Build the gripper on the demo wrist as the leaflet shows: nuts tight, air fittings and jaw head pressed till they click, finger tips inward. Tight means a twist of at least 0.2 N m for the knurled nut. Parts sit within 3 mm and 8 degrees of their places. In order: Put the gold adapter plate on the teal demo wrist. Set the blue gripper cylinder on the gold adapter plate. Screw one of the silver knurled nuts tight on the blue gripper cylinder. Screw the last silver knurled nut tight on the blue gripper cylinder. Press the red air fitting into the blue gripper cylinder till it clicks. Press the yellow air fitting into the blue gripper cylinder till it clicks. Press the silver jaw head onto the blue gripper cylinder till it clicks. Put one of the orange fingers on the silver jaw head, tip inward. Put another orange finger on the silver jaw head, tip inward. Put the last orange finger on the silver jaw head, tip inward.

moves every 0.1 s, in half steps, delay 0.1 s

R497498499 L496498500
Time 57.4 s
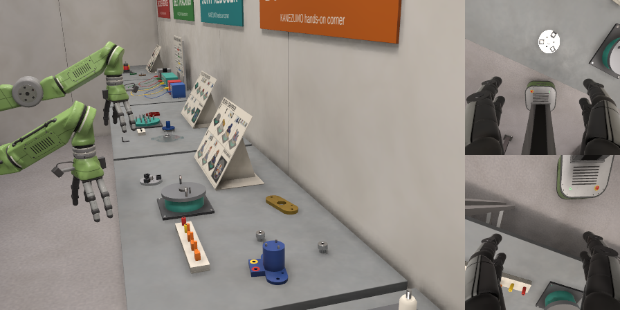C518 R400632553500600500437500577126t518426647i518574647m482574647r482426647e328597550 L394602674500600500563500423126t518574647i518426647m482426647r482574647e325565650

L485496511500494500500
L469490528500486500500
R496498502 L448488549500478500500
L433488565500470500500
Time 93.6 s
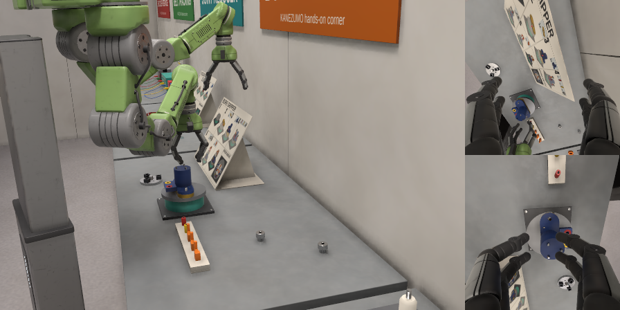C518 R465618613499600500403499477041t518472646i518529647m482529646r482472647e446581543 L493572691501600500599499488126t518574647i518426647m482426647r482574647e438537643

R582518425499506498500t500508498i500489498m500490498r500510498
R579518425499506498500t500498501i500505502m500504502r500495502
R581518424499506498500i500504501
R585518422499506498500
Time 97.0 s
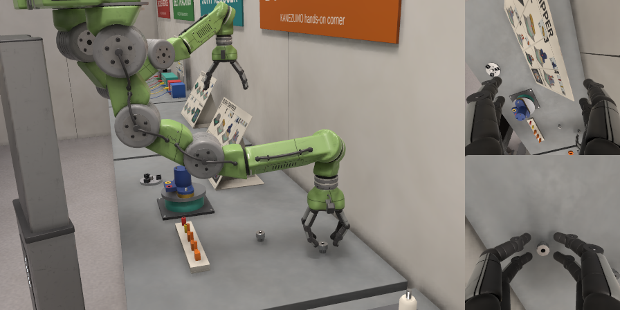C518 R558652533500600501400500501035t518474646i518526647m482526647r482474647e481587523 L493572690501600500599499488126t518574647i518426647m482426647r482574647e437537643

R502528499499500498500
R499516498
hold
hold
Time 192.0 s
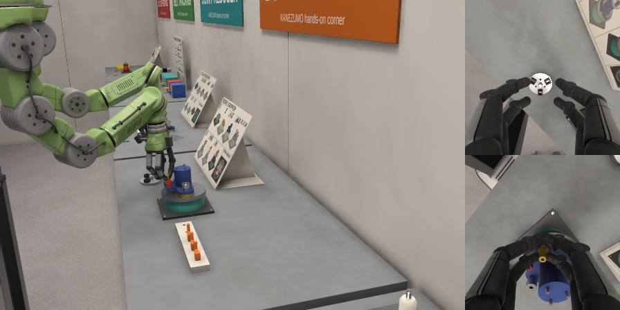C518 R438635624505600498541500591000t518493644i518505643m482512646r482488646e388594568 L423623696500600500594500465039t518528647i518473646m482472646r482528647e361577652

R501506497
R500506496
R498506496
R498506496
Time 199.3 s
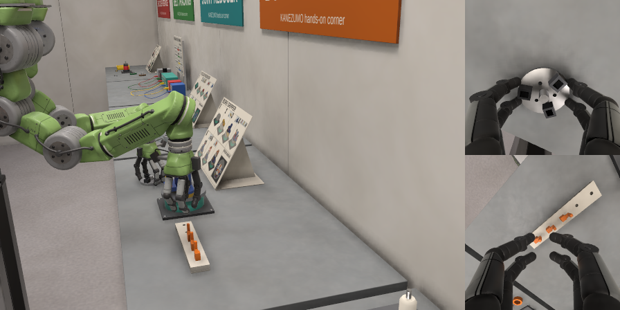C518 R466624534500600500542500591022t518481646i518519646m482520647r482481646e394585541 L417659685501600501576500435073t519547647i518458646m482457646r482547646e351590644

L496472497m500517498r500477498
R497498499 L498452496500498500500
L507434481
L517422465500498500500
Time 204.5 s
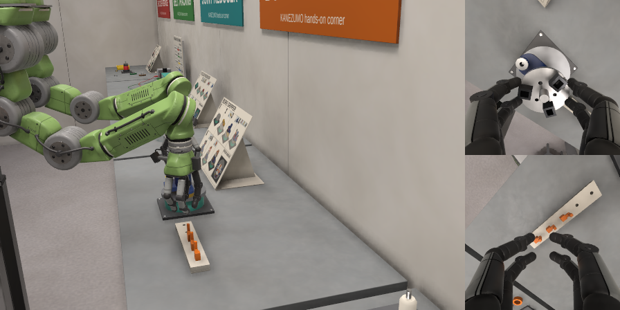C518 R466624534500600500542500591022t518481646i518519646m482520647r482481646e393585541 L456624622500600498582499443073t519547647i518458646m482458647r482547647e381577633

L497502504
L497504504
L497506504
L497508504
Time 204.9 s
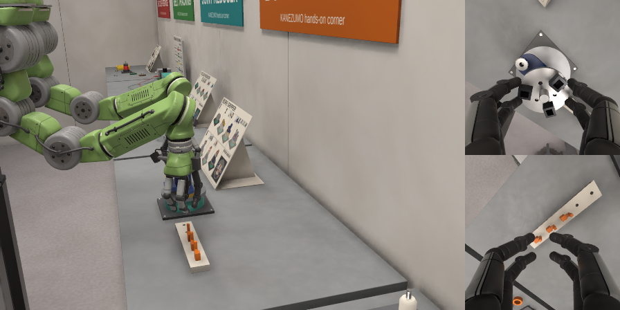C518 R466624534500600500542500591022t518481646i518519646m482520647r482481646e393585541 L456624622500600498582499443073t518547647i518458646m482458647r482547647e381577633

L497510504
hold
L497504504
L497500504
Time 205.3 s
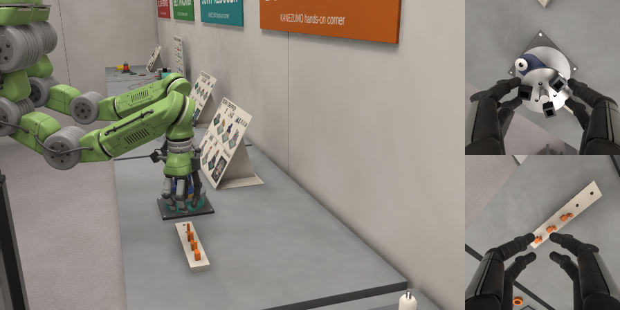C518 R466624534500600500542500591022t518481646i518519646m482520647r482481646e393585541 L456625622500600498582499443073t518547647i518458646m482458647r482547647e381578633

L497496504
hold
L497494504
hold
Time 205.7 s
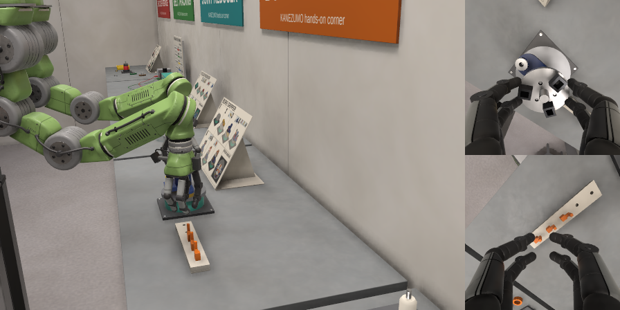C518 R467624534500600500542500591022t518481646i518519646m482520647r482481646e393585541 L456624622500600498582499443073t518547647i518458646m482458647r482547647e381578633

hold
Rt500499500i500501500r500499500 L497496504t500495500i500509499m500508499r500489499
Lt500499500i500500501m500500501r500499500
Lt500501500i500499500m500499500r500501500
Lt500501500i500498500m500498500r500501500
Lt500502500i500498500m500498500r500501500
L498498501t500503500i500497500m500497500r500502500
Lt500506500i500491500m500492500r500506500
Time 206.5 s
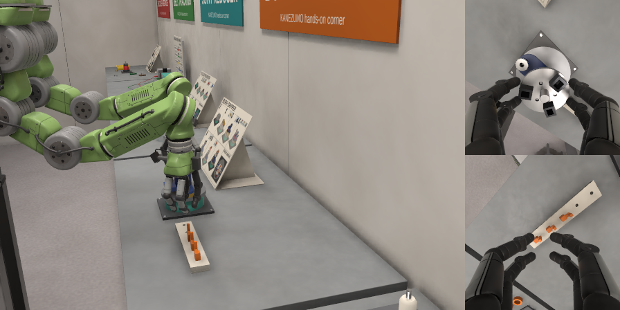C518 R466624534500600500542500591024t518480646i518520646m482520647r482480647e393585541 L456624622500600498582499443078t518550647i518456647m482455647r482550647e381577633

Lt500504500
Lt500501500r500502500
Lr500499500
R499500498500492500500 L496488502r500498500
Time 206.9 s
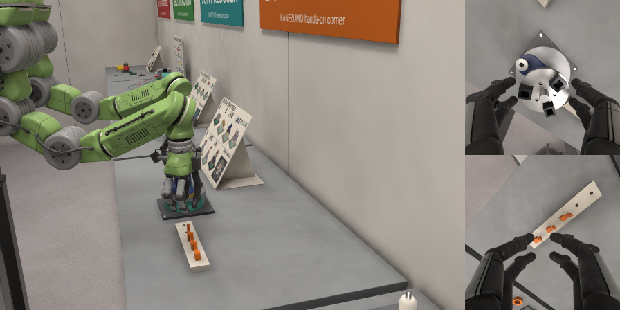C518 R466624534500600500542500591024t518480646i518520646m482520647r482480647e393585541 L456624622500600498582499443090t518554647i518448647m482448647r482555647e381577633

R501502497500478500500 L497470504i500499500
R504506494500466500500 L498444505500498500500
R506508490500462500500 L496422506
R506508488500462500500 L489430528500496500500
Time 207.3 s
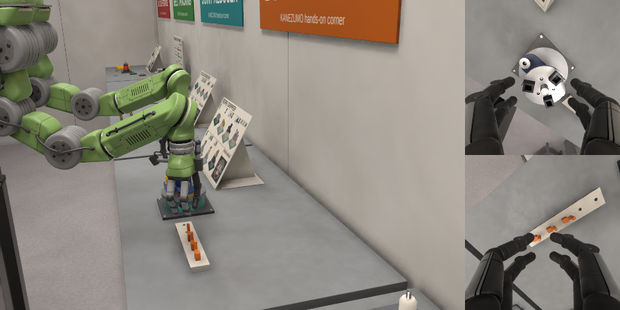C518 R467625533500600500525500597024t518480646i518520646m482520647r482480647e394584541 L456616622500600498583499444090t518553647i518447647m482448647r482553647e381574633

R504506489499462498500 L473468564500494500500
R502506490499462498500 L460500592501492502500
R501506493499462498500 L455510601501492502500
R503506492500462500500 L456512603503490501500
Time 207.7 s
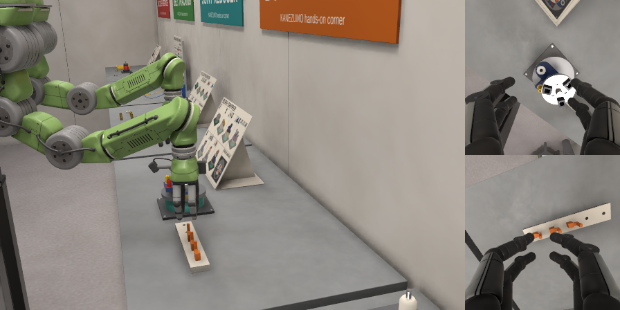C518 R469627530500600500498500600024t518480646i518520646m482520647r482480647e395584540 L450610635500600498585499447090t518553647i518447647m482448647r482553647e377570637

R503508492500462500500 L455516601503490501500
R505508491500462500500 L455518601503492501500
R504508489499462498500 L455520601501492502500
R504508489499462498500 L455520601501492502500
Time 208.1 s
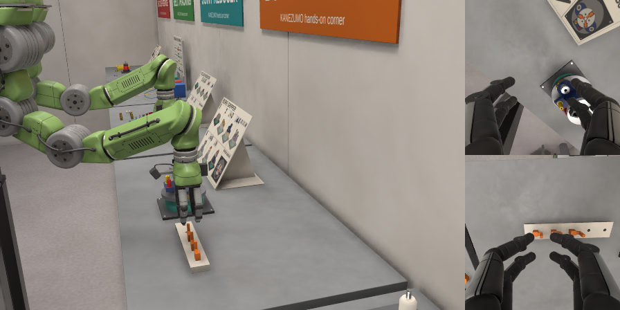C518 R470629529499600500471500596024t518480646i518520646m482520647r482480647e396583539 L441614656501600499588499453090t518553647i518447647m482448647r482553647e368573643

R502508490500462500500 L453516602503490501500
R503508492500462500500 L453514602502490499500
R503508492499462498500 L455516601502492499500
R503508492500462500500 L461516599503492501500
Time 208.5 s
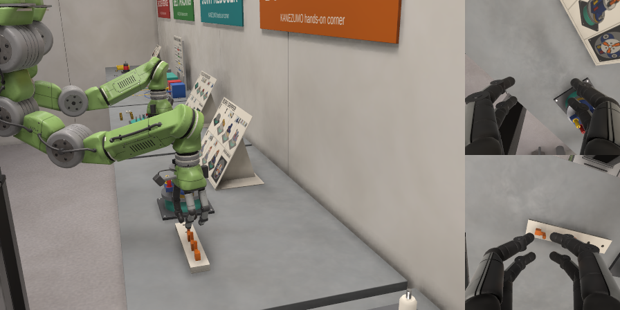C518 R471631526500600500445500584024t518480646i518520646m482520647r482480647e397583539 L431617677501600498591499459090t518553647i518447647m482448647r482553647e363574647

R504508489500462500500 L465514594503492501500
R506508488500462500500 L472518580503492501500
R504508489499462498500 L478528552
R504506489501462497500 L488524526
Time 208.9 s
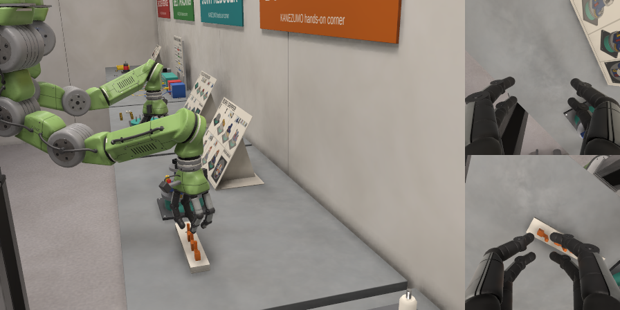C518 R473633524499600500424499566024t518480646i518520646m482520647r482480647e398582538 L424621695500600499593499464090t518553647i518447647m482448647r482553647e362575652

R503508488500462500500 L493512508502498499500
R504508489500462500500
R504510489500462500500
R502510490500462500500
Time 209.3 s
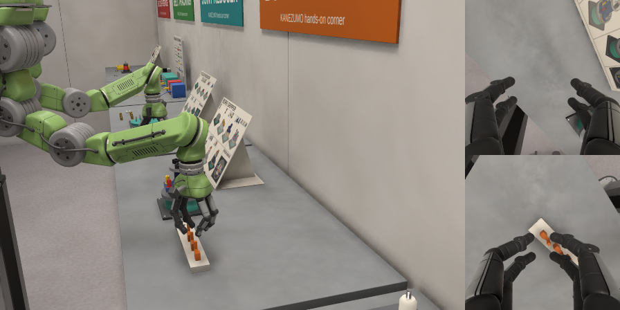C518 R474635522500600500409499542024t518480646i518520646m482520647r482480647e399582537 L423624697501600500594499465090t518553647i518447647m482448647r482553647e362577653

R503508492499462498500
R502508495499462498500 L498500501
R499510494500462500500
R499512494500462500500
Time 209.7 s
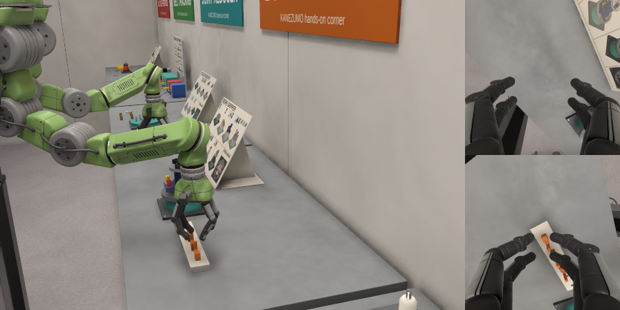C518 R475638521500600500401500516024t518480646i518520646m482520647r482480647e400581537 L424624697500600500594499465090t518553647i518447647m482448647r482553647e362577653

R500512496500462500500
R499512498499462498500
R499512498500462500500
R497514499500466500500
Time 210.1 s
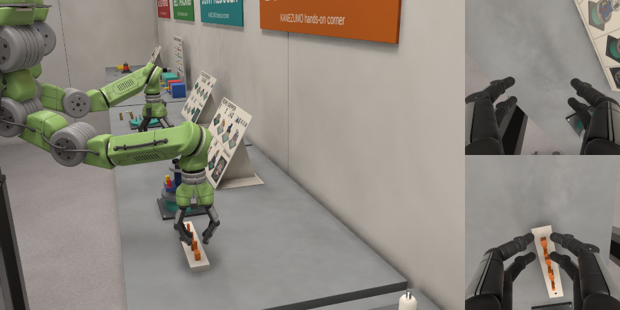C518 R475640520500600500401500488024t518480646i518520646m482520647r482480647e400581536 L424624697501600500594499465090t518553647i518447647m482448647r482553647e362577653

R497516499502476499500
R496514500502486499500
R497506499499494498500
hold
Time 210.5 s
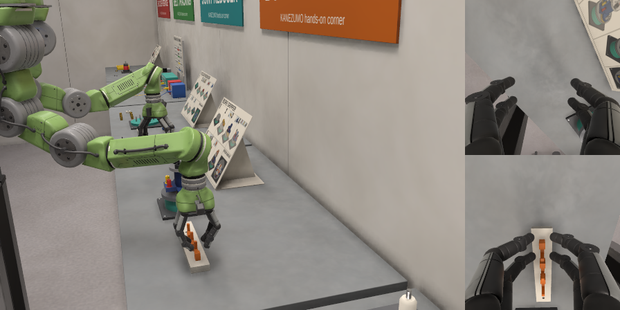C518 R475643520499600501404500473024t518480646i518520646m482520647r482480647e400582536 L424624697501600500594499465090t518553647i518447647m482448647r482553647e362577653

R498500501500500500500
hold
hold
R499512503
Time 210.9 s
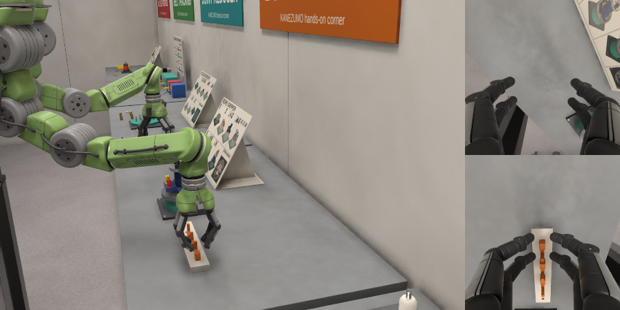C518 R475644520500600500404500472024t518480646i518520646m482520647r482480647e400582536 L424624697501600500594499465090t518553647i518447647m482448647r482553647e362577653

R498526505500502500500
R497536504
R500538500499502498500
R500534500
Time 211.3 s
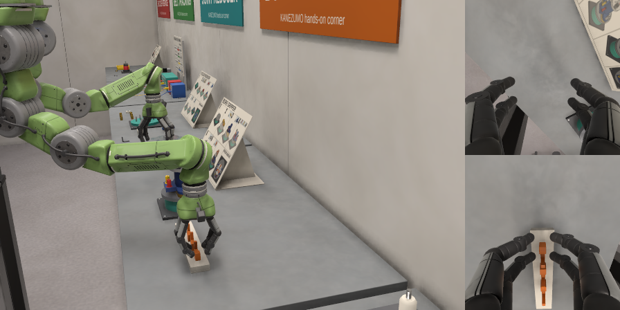C518 R476649520499600500404499473024t518480646i518520646m482520647r482480647e400583536 L424624697501600500594499465090t518553647i518447647m482448647r482553647e362577653

R498528501
R496514502
hold
hold
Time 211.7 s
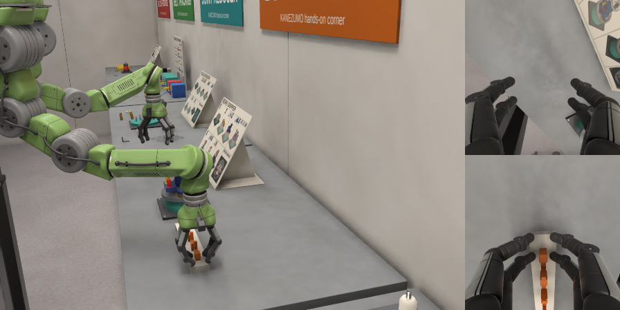C518 R476654521500600500404500474024t518480646i518520646m482520647r482480647e400585536 L424624697501600500594499465090t518553647i518447647m482448647r482553647e362577653

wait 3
R498500501
R499500503
hold
hold
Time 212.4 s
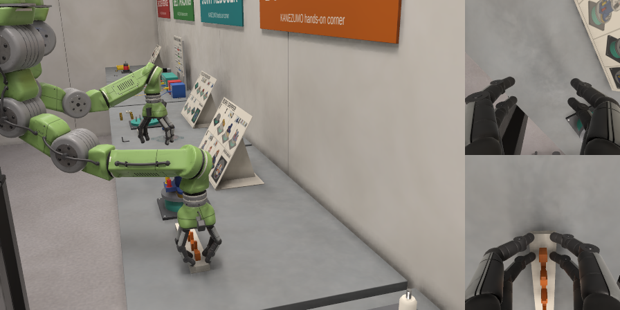C518 R476654521500600500404500474024t518480646i518520646m482520647r482480647e400585537 L424624697500600500594499465090t518553647i518447647m482448647r482553647e362577653

hold
R496498497t500504500i500496500m500494500r500505500
R497498495
R497498495t500504500i500496500m500494500r500505500
Rt500504500i500496500m500494499r500505500
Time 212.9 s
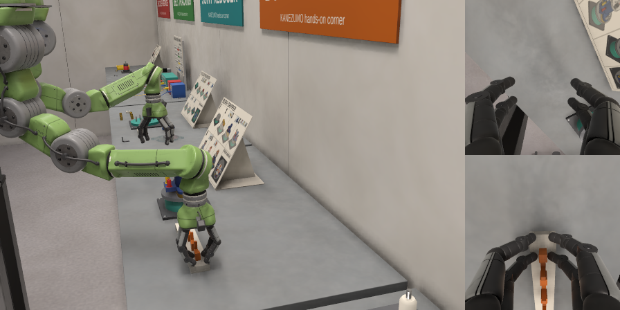C518 R476654520500600500404500474017t518483646i518517646m482515647r482484647e400585536 L424624697501600500594499465090t518553647i518447647m482448647r482553647e362577653

Rt500504500i500496500m500494499r500505500
Rt500504500i500496500m500499500r500501500
Rt500504500i500496500r500500499
Rt500504500i500496500r500500499
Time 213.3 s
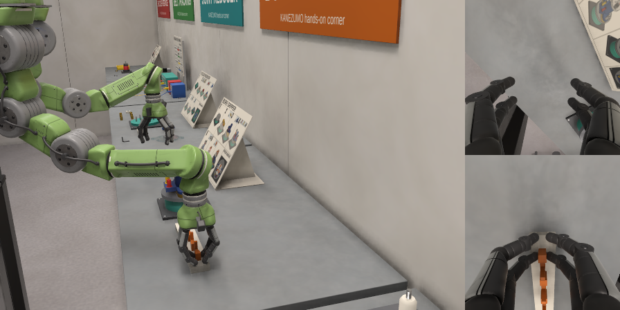C518 R476654520500600500404500474009t519488646i518513646m482513647r482485647e400585536 L424624697501600500594499465090t518553647i518447647m482448647r482553647e362577653

Rt500504500i500496500
R498498501t500504500i500495500
R498492501t500504500i500495500
R498484501t500504500i500495500
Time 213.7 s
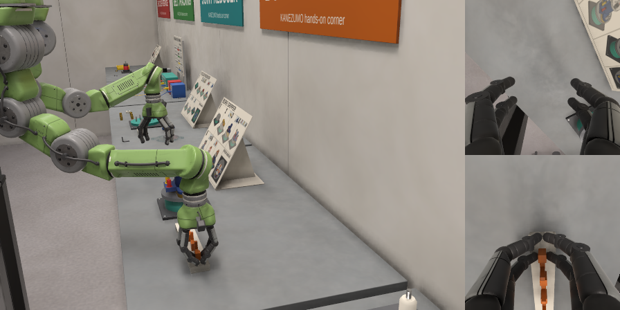C518 R475654520500600500404500474000t519493646i518508647m482513647r482485647e400585536 L424624697501600500594499465090t518553647i518447647m482448647r482553647e362577653

R497468499t500502499i500496498m500493497r500506498
R496452502501498502500t500506496i500489494m500486494r500513495
R495432507501492502500t500511494i500483490m500480491r500519492
R494422520500484500500t500512493i500483490m500480490r500520491
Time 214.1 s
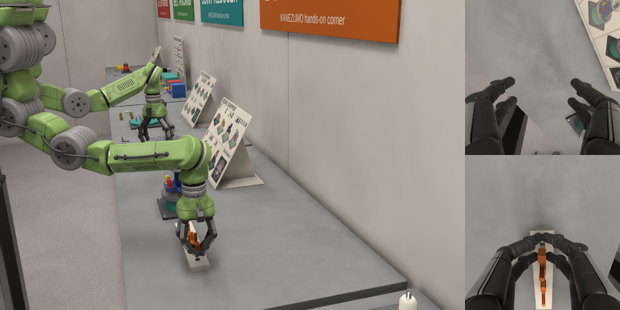C518 R475647521500600500404500473000t519494646i518506646m482511646r482486646e399584536 L424624697500600500594499465090t518553647i518447647m482448647r482553647e362577653

R495434551500474500500t500511494m500480491e494470516 Le503502501
R496454580500464500500
R496466595501460502500
R495470596501460502500
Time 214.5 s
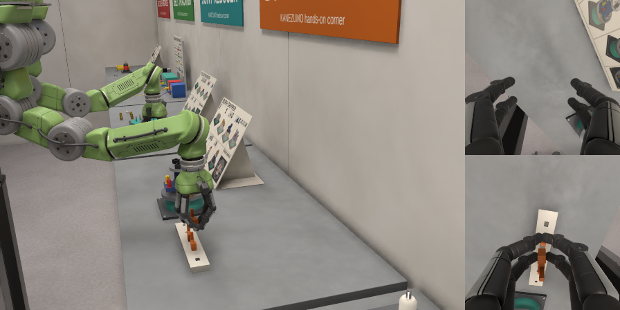C518 R474635532500600500412500453000t519495645i518505645m482511646r482486646e398579540 L423624697500600500594500465090t518553647i518447647m482448647r482553647e362577653

R496470595501460502500
R496470595500460500500
R493470596502460499500
R490470596503460501500
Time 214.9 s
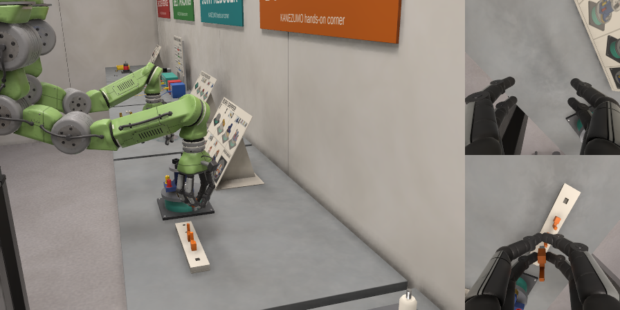C518 R474628552500600499429499430000t519495645i518505645m482511646r482486646e397576545 L424624697500600500594500465090t518553647i518447647m482448647r482553647e362577653

R490470596503460501500
R493468596500460500500
R493468596500460500500
R492468595503460501500
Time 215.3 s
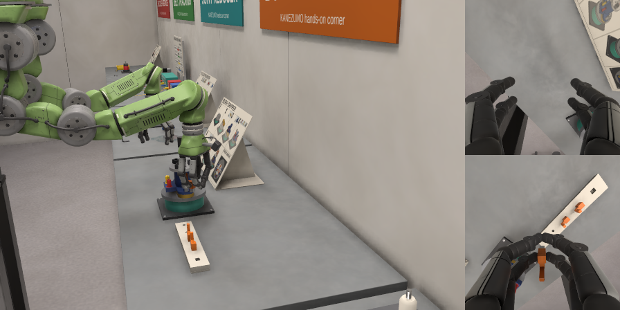C518 R472622573500600499452499413000t519495645i518505645m482511646r482486646e398573551 L423624697500600500594499465090t518553647i518447647m482448647r482553647e362577653

R490470596503460501500
R489472598502460499500
R489474598502460499500
R489476594502462499500
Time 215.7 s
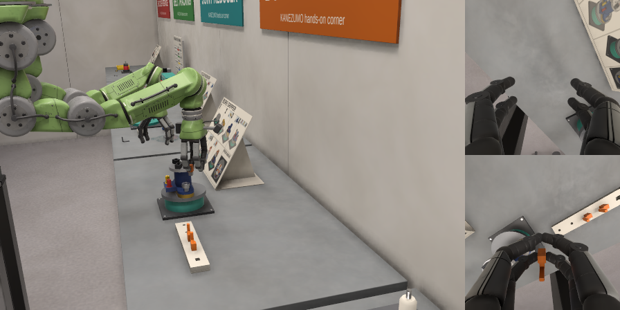C518 R470617593500600499479499402000t519495645i518505645m482511646r482486646e401568559 L424624697500600500594499465090t518553647i518447647m482448647r482553647e362577653

R491472593502462499500
R491470593502460499500
R492470590503460501500
R493476583503464501500
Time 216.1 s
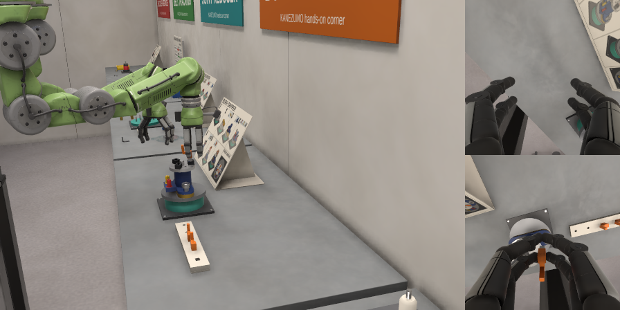C518 R468611613500600499507499400000t519495645i518505645m482511646r482486646e405563568 L423624697501600500594499465090t518553647i518447647m482448647r482553647e362577653

R498500556502472499500
R500524529502480499500
R499524507502490499500
R499508498
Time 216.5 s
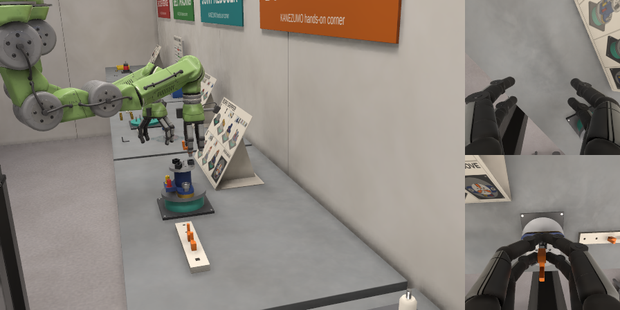C518 R468613624499600499526500403000t519495645i518505645m482511646r482486646e408560576 L423624697501600500594499465090t518553647i518447647m482448647r482553647e362577653

hold
hold
hold
hold
R500498496
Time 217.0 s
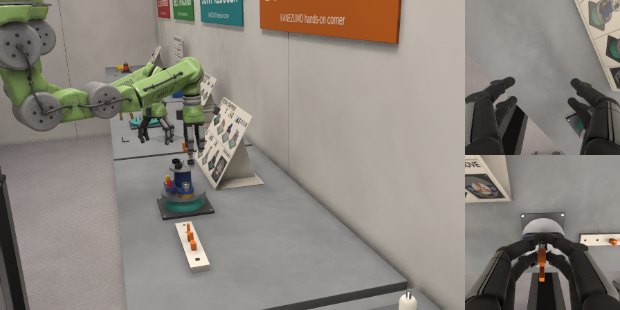C518 R467613624500600500526500403000t519495645i518505645m482511646r482486646e407561576 L423624697501600500594499465090t518553647i518447647m482448647r482553647e362577653

hold
hold
hold
R498500496502502499500
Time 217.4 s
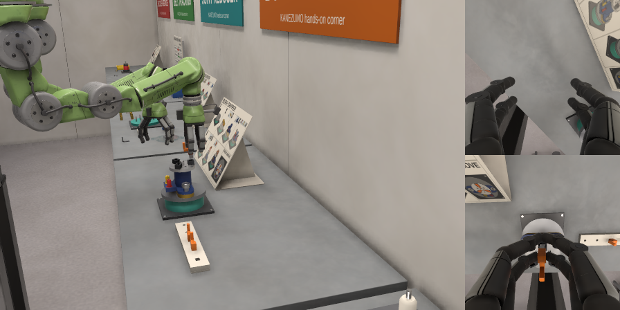C518 R468613624500600500526500403000t519495645i518505645m482511646r482486646e407561576 L423624697501600500594499465090t518553647i518447647m482448647r482553647e362577653

R499502494503504501500
R499502494
hold
hold
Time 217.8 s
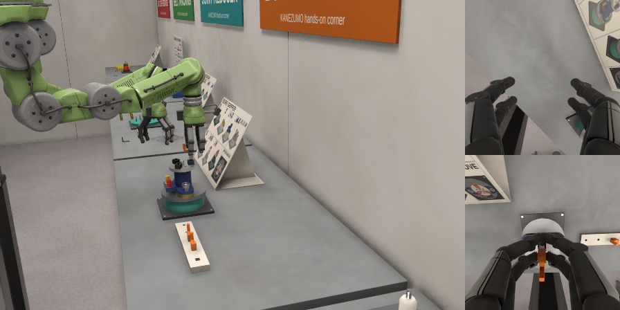C518 R468614624500600501524501403000t519495645i518505645m482511646r482486646e408562575 L423624697501600500594499465090t518553647i518447647m482448647r482553647e362577653

R497508499501500497500
R497516499
R496514497
R498506496r500519492
hold
